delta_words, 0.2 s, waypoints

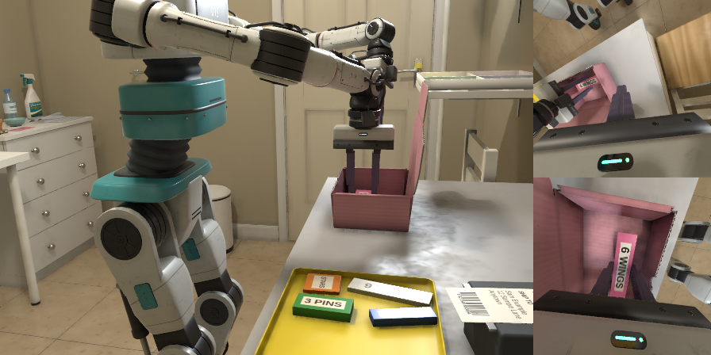R 207 329 1022, 0 100 0, -97 0 25, 38. L 284 201 1230, -9 94 -33, 48 33 81, 0. Base. Camera 361, -1 26 97, 100 4 0

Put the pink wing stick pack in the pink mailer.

R down 12 near 1 tipaway 0 close 8 L right 0 open 1 B500500500
